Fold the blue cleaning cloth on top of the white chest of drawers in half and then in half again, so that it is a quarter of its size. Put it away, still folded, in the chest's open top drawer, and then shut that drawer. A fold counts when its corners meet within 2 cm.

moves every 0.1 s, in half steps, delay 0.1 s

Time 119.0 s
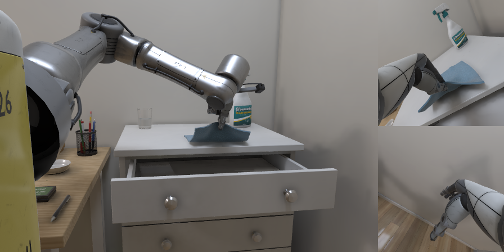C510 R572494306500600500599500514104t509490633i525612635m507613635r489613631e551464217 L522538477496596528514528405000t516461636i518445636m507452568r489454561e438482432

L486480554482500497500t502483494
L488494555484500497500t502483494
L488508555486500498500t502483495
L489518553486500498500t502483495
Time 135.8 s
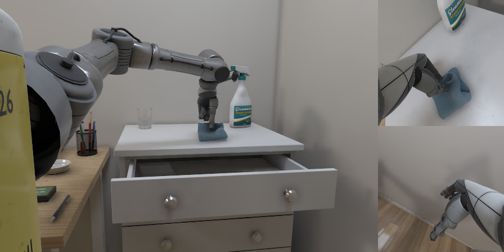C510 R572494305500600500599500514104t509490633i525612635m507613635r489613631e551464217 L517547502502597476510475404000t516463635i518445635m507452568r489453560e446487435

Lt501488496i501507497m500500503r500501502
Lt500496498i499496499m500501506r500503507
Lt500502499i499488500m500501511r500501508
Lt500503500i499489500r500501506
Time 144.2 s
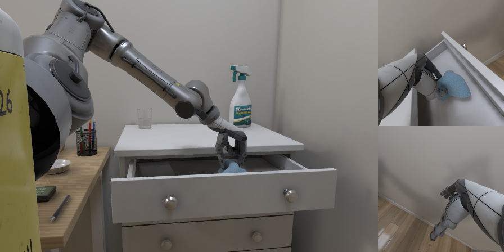C510 R572494306500600500599500514104t509490633i525612635m507613635r489613631e551464217 L528568448501600500401501486012t515470634i516430636m507454578r489456570e429473427

hold
hold
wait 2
L498500498
L498502498
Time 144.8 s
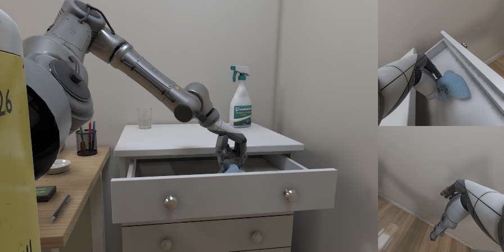C510 R572494306500600500599500514104t509490633i525612635m507613635r489613631e551464217 L528568448502600500401502486012t515470634i516430636m507454578r489456570e429473427

L498504498t500501500i500498500m500499501r500500501
L498502498t499508500i500491500
L498504498t498512500i500487500m499500502r500500502
L498504498i500489499r500500501
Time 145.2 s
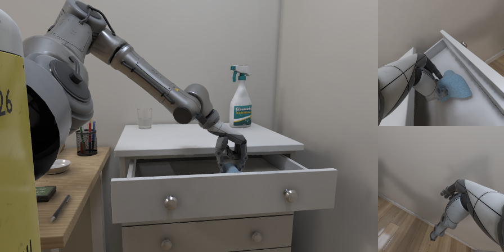C510 R572494306500600500599500514104t509490633i525612635m507613635r489613631e551464217 L528570448502600500401502486023t514477634i516422636m507453580r489456571e429473428

L498506498
L498506498i500498500
L498506498
L498504498
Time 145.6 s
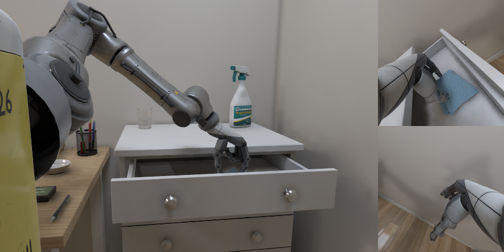C510 R572494306500600500599500514104t509490633i525612635m507613635r489613631e551464217 L528571448501600500401501486031t513482634i516416636m506453580r489456571e429474428

L498504498
L498504498t500501500
L498502498t500502500i500499500
hold
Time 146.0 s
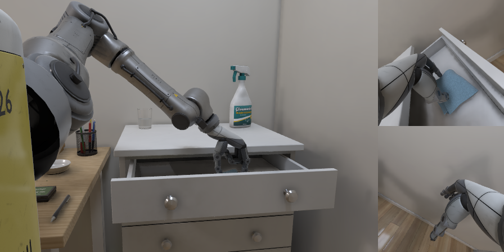C510 R572494306500600500599500514104t509490633i525612635m507613635r489613631e551464217 L528573448502600500401502486032t513483634i516416636m506453580r489456571e430475429

L498498498
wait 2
L498480498t500501500i500499500
L499462496t500503500i500496500
L501448494
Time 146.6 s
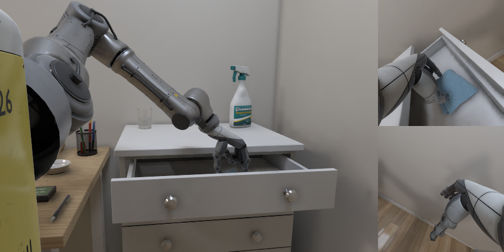C510 R572494306500600500599500514104t509490633i525612635m507613635r489613631e551464217 L528571448502600500401502486034t513484634i516415636m506453580r489456571e429474428

L505440493
L512434490e489496496
L516434489
L514444490t500501500
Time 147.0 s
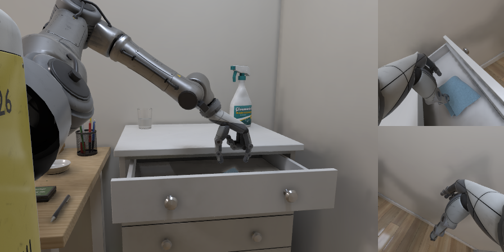C510 R572494305500600500599500514104t509490633i525612635m507613635r489613631e551464217 L530559447502600500401502486038t513486634i516411636m506453580r489456571e426471426

L509460494
L505478495
hold
hold
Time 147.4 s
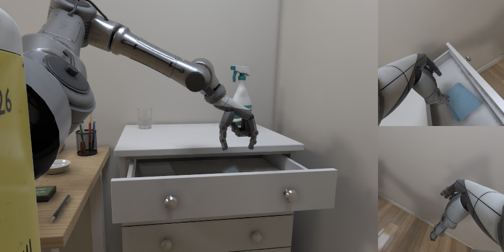C510 R572494306500600500599500514104t509490633i525612635m507613635r489613631e552464217 L532551446502600500401502486039t512487634i516411636m506453580r489456571e425470425

hold
L497510504506498491500
L496520510513496484500
L496522510514496480500
L495522503512496480500
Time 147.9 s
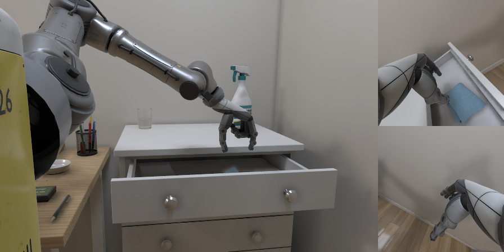C510 R572494306500600500599500514104t509490633i525612635m507613635r489613631e552464217 L533553448507600505402508484039t512487634i516411636m506453580r489456571e425469425

L494526499511498482500
L494526499511498482500
L496526499509498481500
L496524499509498483500
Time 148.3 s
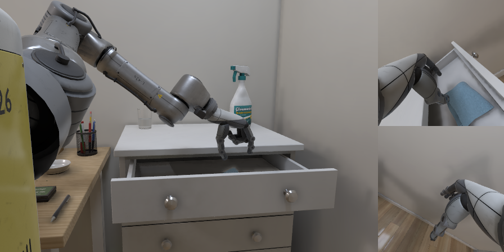C510 R572494306500600500599500514104t509490633i525612635m507613635r489613631e552464217 L532558449520597514404522483039t512487634i516411636m506453580r489456571e419477427

L498526502511498486500e486554510
L498530502509498485500e492550509
L498534500506500489500e499542508
L496532499503500494500e507522507
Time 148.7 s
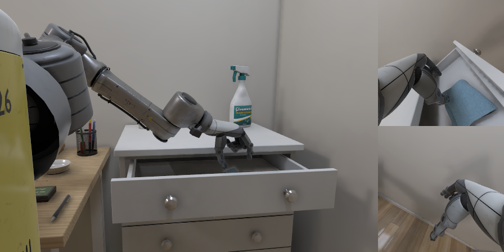C510 R572494305500600500599500514104t509490633i525612635m507613635r489613631e551464217 L533564450531593522408535483039t512487634i516411636m506453580r489456571e415488429

L496528499e519500507
L498526500e529490509
L498524502e531486508
L498512500e519492505
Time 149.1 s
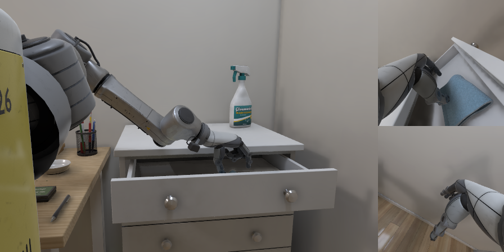C510 R572494305500600500599500514104t509490633i525612635m507613635r489613631e552464217 L532572451533591524409537484039t512487634i516411636m506453580r489456571e419490430

Le512494502
hold
hold
hold
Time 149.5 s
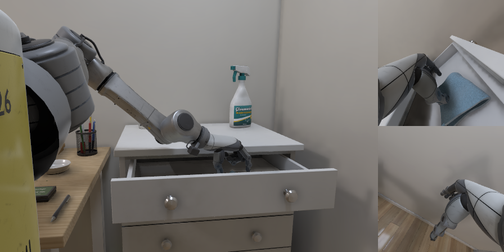C510 R572494305500600500599500514104t509490633i525612635m507613635r489613631e551464217 L532573451533592523409537484038t513486634i516411636m506453580r489456571e421489430

L498482498500500498500
L497466495
L493462495t500501499e489480492
L489468494e491478492
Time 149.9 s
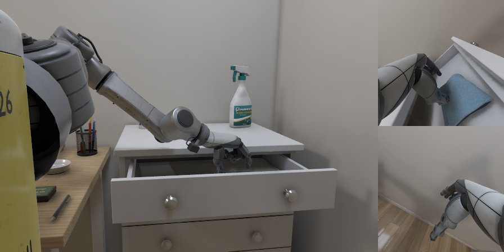C510 R572494306500600500599500514104t509490633i525612635m507613635r489613631e551464217 L532570451533591523409537484039t512487634i516411636m506453580r489456571e419488430

L491480494
hold
Lt500500501
hold
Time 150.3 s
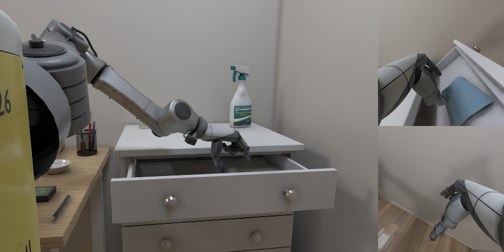C510 R572494305500600500599500514104t509490633i525612635m507613635r489613631e551464217 L531566450533591523409538484039t512487633i516411636m506453580r489456571e417485428

L496498497
L481500493500494498500
L464502488503486496500
L448504485503480496500
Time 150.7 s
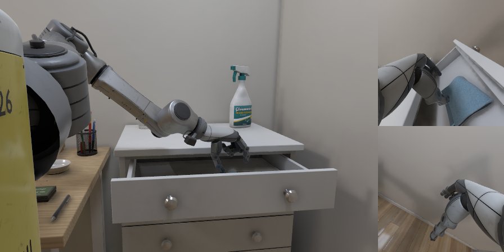C510 R572494306500600500599500514104t509490633i525612635m507613635r489613631e551464217 L528567450533591524410538481039t512487634i516411636m506453580r489456571e415484427

L442508484501480496500
L454514486500484498500
L467522490500488498500e506490501
L483528495e527490509
